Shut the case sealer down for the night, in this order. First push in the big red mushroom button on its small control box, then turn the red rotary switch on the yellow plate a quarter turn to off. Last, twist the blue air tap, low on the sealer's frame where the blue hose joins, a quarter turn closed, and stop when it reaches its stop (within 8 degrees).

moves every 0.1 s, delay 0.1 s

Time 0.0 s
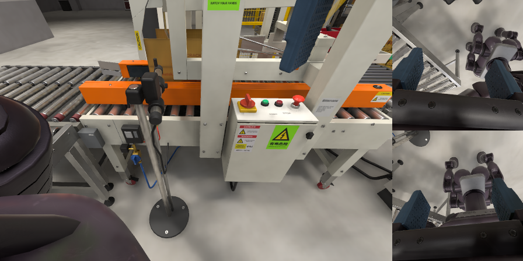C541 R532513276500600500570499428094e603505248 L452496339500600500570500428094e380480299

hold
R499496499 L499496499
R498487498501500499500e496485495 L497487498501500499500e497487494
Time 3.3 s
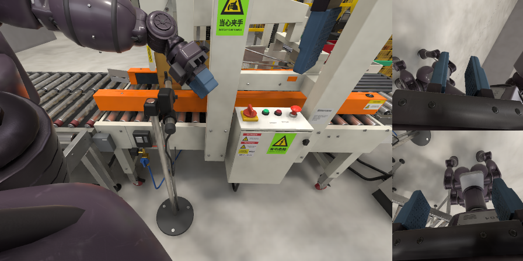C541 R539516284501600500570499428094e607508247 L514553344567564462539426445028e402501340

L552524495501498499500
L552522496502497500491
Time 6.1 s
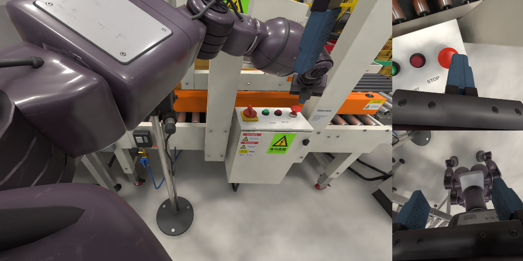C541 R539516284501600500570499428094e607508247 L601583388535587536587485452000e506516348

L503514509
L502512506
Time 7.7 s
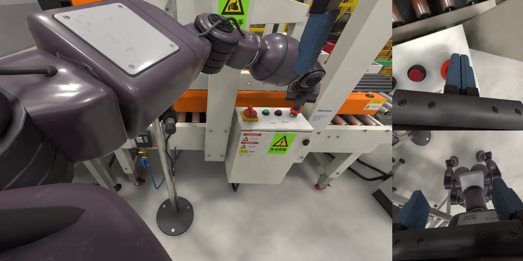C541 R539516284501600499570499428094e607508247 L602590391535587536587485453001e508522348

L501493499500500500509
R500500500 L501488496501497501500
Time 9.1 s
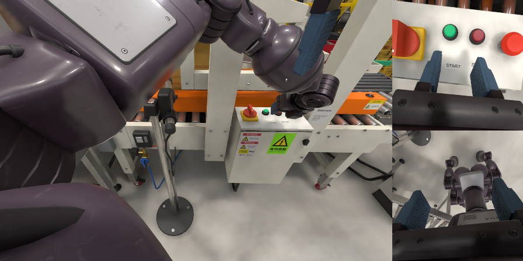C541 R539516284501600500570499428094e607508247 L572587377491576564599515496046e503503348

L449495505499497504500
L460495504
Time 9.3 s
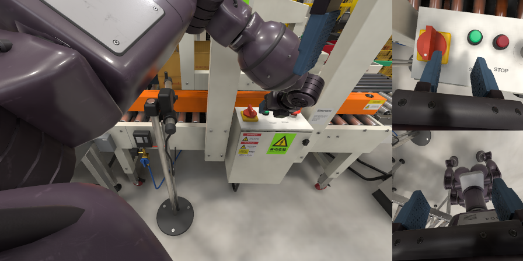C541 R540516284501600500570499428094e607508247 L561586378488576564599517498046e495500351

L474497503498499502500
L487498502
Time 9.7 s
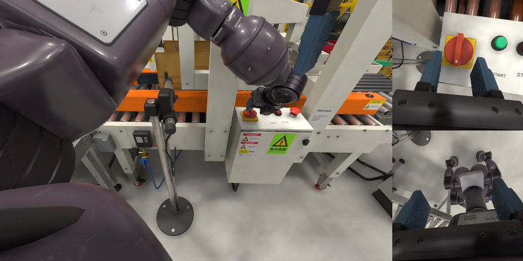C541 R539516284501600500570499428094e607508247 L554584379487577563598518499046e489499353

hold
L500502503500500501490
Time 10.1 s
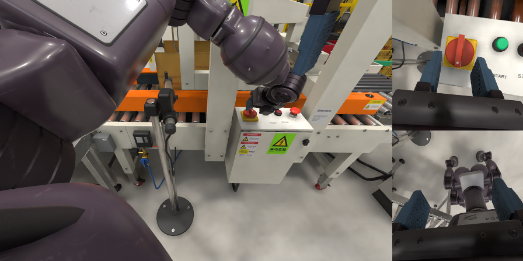C541 R539516284501600500570499428094e607508247 L553585380486577563598519499046e489499353

L499508516e501504501
L499508516
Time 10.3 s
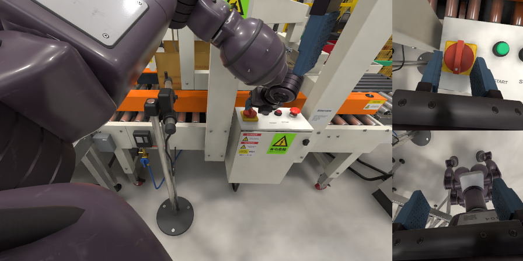C541 R539516284501600500570499428094e607508247 L553587383486577563598519499034e489500353

L500507513
L499506509
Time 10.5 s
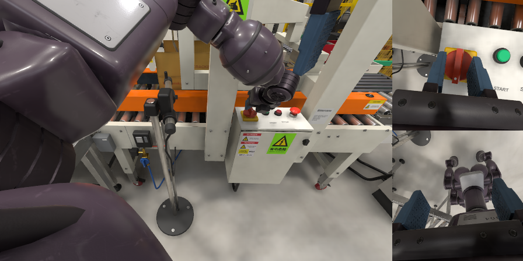C541 R539516284501600500570499428094e607508247 L553588386486577563598519499034e489501354

L499504505
L500501503
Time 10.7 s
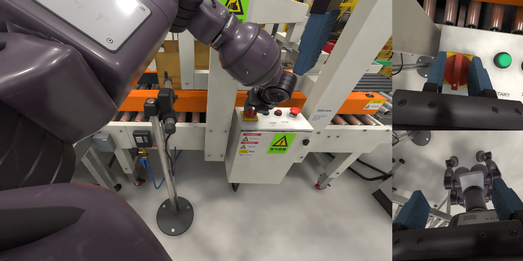C541 R539516284501600500570499428094e607508247 L553589387486577563598519499034e489502354

hold
hold
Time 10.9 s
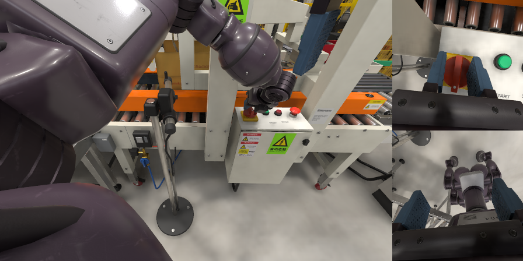C541 R539516284501600500570499428094e607508247 L553589388486577563598519499034e489502354

L500501500499500500467
hold
L500500500500500500500
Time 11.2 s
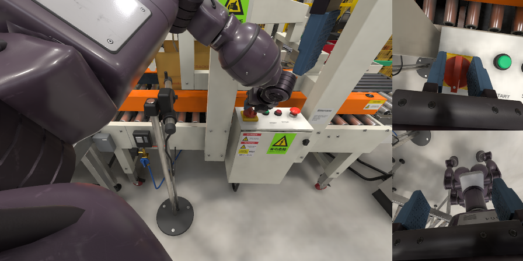C541 R539516284501600500570499428094e607508247 L553589388486577562598519499034e489502354

hold
hold
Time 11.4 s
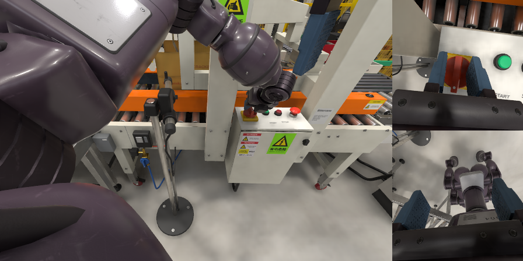C541 R539516284501600500570499428094e607508247 L553589388486577562598519499017e489502354

hold
hold
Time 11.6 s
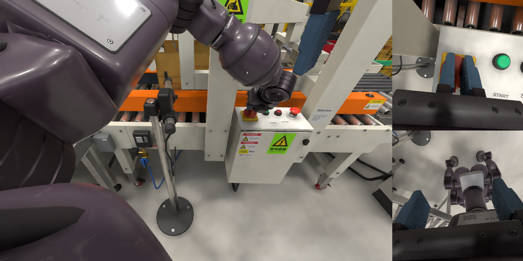C541 R539516284501600499570499428094e607508247 L553589388486577562598519498013e489502354

hold
L497500500501496501500
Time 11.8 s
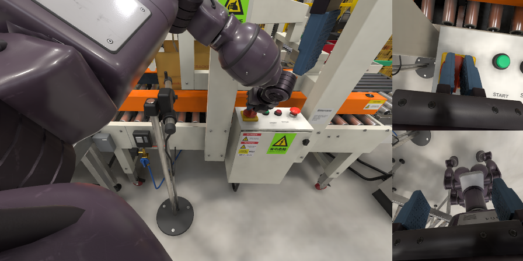C541 R539516284501600500570499428094e607508247 L553589388487577562598518498013e489502354

L497500500501492500500
L497500500502487500500
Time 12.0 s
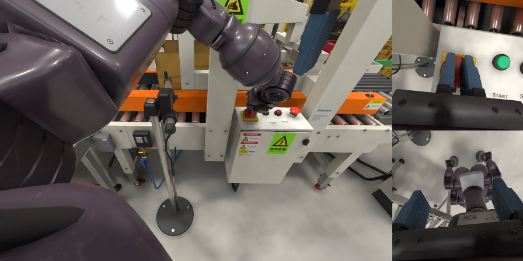C541 R539516284501600500570499428094e607508247 L553589388484577562598518503012e489503354

L496500500503484500500
L496499499504481499500
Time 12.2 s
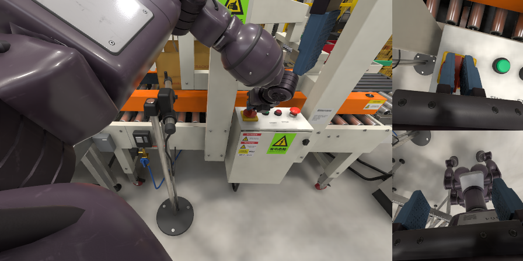C541 R539516284501600500570499428094e607508247 L553589388478576561598517514012e491504353

L496500499505480499500e515504494
L497500499505481499500
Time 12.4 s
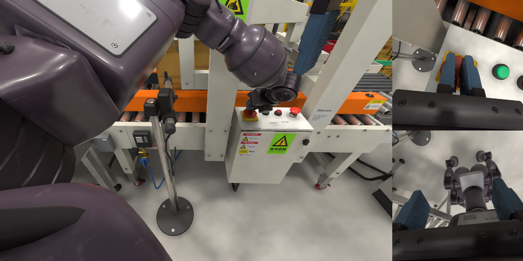C541 R539516284501600499570499428094e607508247 L552589388473575560596515524012e492504353

L497500499504481499500
L497500499504481499500
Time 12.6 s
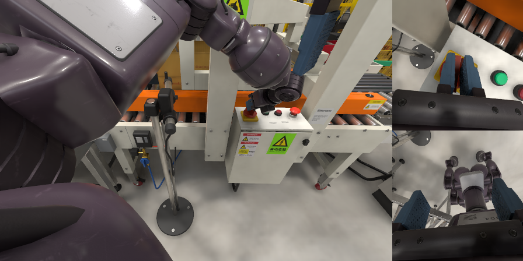C541 R539516284501600500570499428094e607508247 L552589388464574557591512541012e496506352

L497500499504481499500
L498500499504481499500
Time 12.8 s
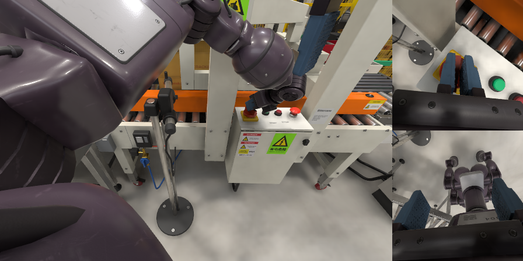C541 R539516284501600499570499428094e607508247 L551589387458573554584510553011e498508351

L498500499504481499500
L498500499504482499500e512506495
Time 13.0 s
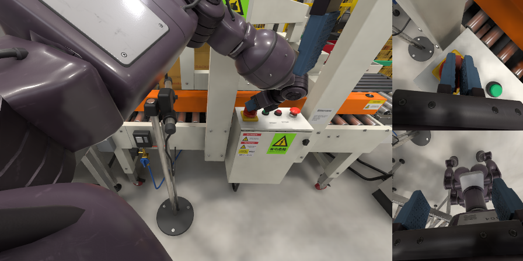C541 R539516284501600500570499428094e607508247 L551589387451572549576508564011e501510350

L498501499504482498500
L499501499504482497500
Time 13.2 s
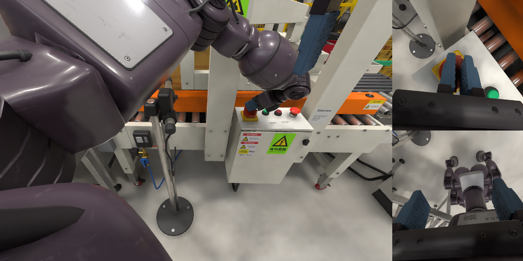C541 R539516284501600500570499428094e607508247 L551589387447571546570506571011e502510350

L499501499504481497500
L499501499504481497500
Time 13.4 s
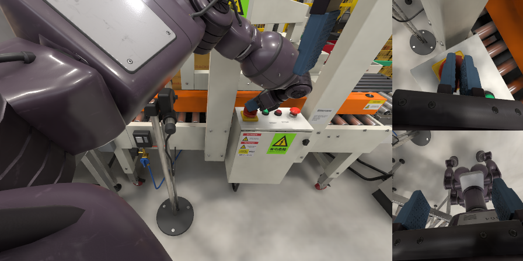C541 R539516284501600500570499428094e607508247 L550589386442571540560503580011e504512349

L500501499504482497500
L500501499505482497500
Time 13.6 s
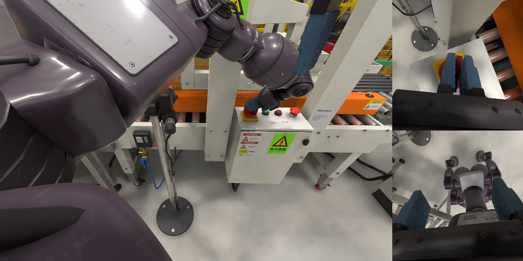C541 R539516284501600500570499428094e607508247 L550588386438571534548500588011e505514349

L500501499505482497500
L500501499505481497500e506506496
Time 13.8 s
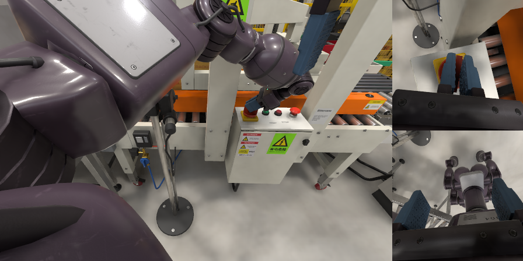C541 R539516284501600500570499428094e607508247 L550588385435571526533496594011e506516348

L501501499505481497500
L501502500505482497500
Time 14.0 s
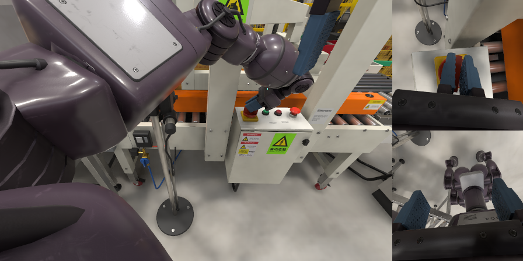C541 R540516284501600500570499428094e607508247 L550589385433572518520493598011e508518347

L501502500505483497500
L501502501505486497500
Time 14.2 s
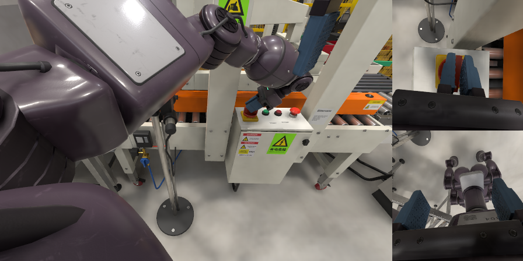C541 R540516284501600500570499428094e607509247 L550589385431572511507491599011e509520347

L501502501504490497523
L501502502503495498500
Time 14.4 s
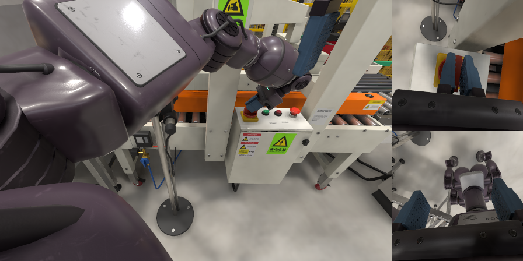C541 R540516284501600500570499428094e607509247 L550589384431572507500489599012e509521347

hold
hold
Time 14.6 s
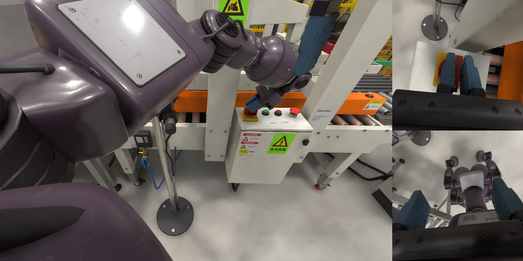C541 R540517284501600500570499428094e607509247 L550589385432573507498489599024e509521347

hold
hold
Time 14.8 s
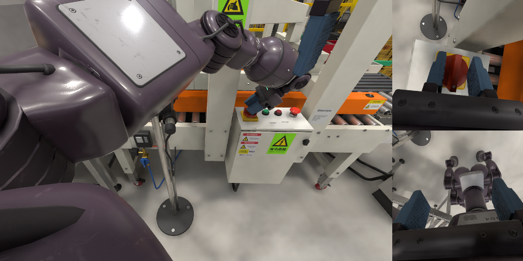C541 R540516284501600499570499428094e607508247 L550589385432573507498488599034e509521346

hold
hold
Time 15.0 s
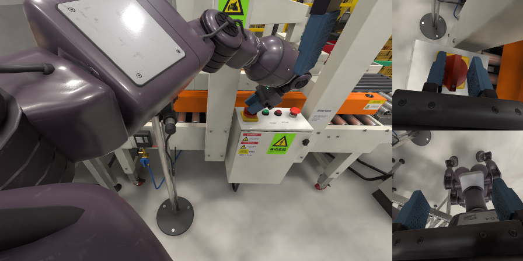C541 R540516284501600500570499428094e607508247 L550589385432573508498487599034e509521347

hold
hold
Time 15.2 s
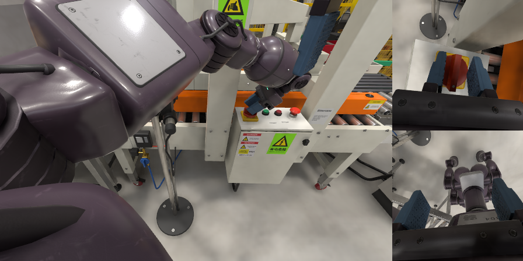C541 R540516284501600499570499428094e607508247 L550589385432573508498487599034e509521347

hold
L502496500
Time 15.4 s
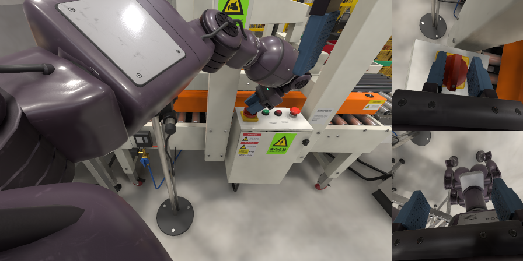C541 R540516284501600500570499428094e607508247 L550589385432573508498487599034e509521347

L504492499
L505485495499501500500
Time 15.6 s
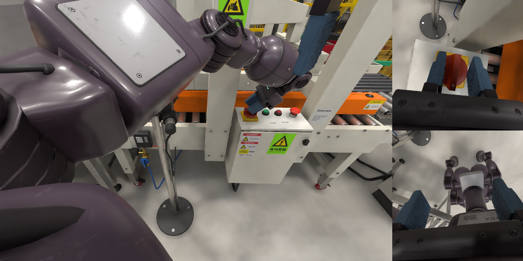C541 R540516284501600499570499428094e607508247 L550588385432573508498487599034e509521347

L504483490496504501500
L501487483493508503500
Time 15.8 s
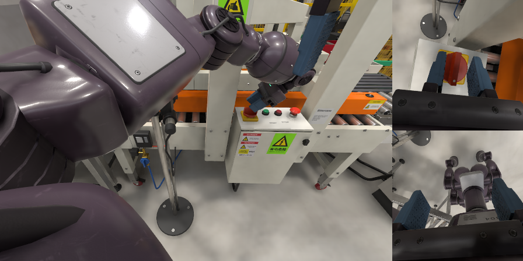C541 R540516284501600500570499428094e607508247 L552584383432573508500490599034e509518346

L498495476490512504500e496487502
L496500472488514505500e495489502
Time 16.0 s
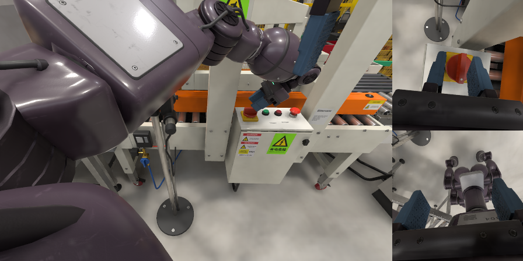C541 R540516284501600499570499428094e607508247 L551583378431572508509497600034e508515347

L494503471487514506500e498489500
L493507471487514506500e502490497
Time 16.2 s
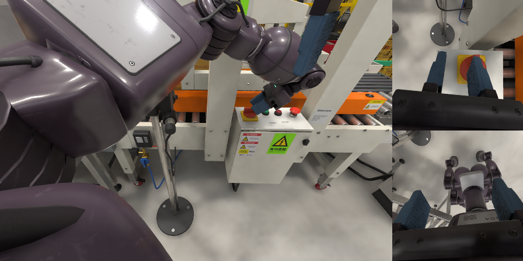C541 R540516284501600499570499428094e607508247 L551583373429570509517504599034e508514347

L492512472487514507500e503495497
L492516473487513507500
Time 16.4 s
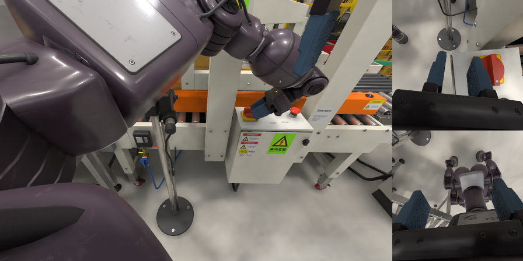C541 R540516284501600500570499428094e607508247 L549585366427567510528517594034e508512346

L491520474487513508503
L490523475487513508500
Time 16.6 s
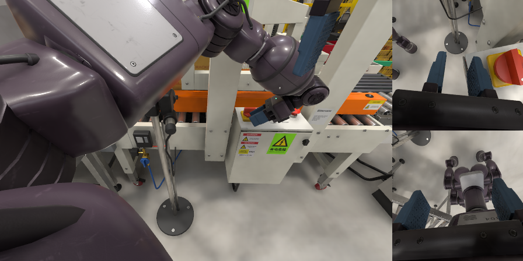C541 R540516284501600499570499428094e607508247 L547589360424564511536527589034e509513346

L489526475487514509500
L487530477487513509500
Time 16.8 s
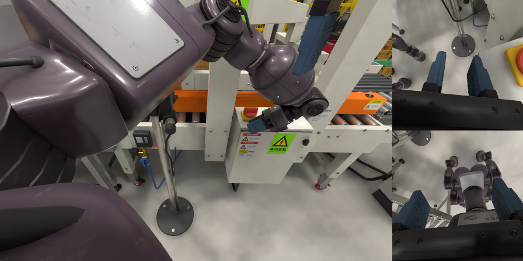C541 R540516284501600500570499428094e607508247 L545594355422561513543538582037e509516346

L486534478488513510500
L484538480488513510500e509524495
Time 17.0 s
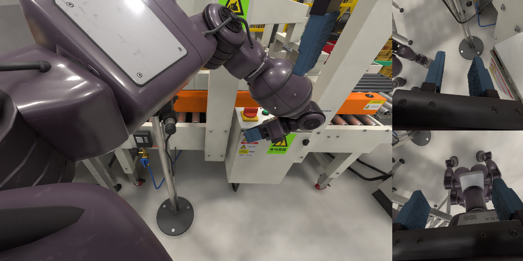C541 R540516284501600500570499428094e607508247 L542601350419557515547548574037e511521346

L483540480488513510500e510526493
L482542483488512511500e509530493
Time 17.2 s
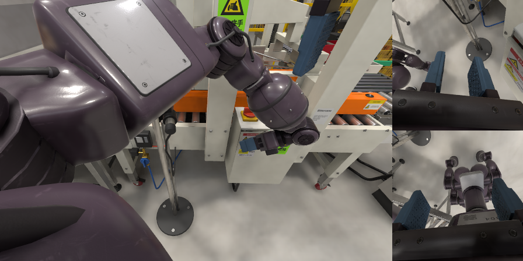C541 R540516284501600500570499428094e607508247 L538610346417552518550558565037e513526344

L481544484488512511503e508535492
L479547486489511512500e506537491
